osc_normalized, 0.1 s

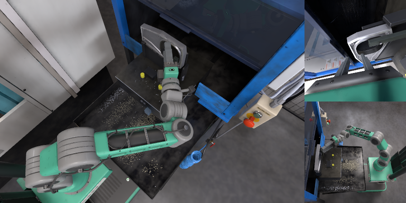R 677 -22 477, 72 70 3, -1 5 -100, 42. Camera 283 -311 1059, 29 29 -91, 66 -75 -3

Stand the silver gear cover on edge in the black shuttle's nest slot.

[-0.115, -0.001, 0.000, -0.004, -0.001, -0.115, 0.24]
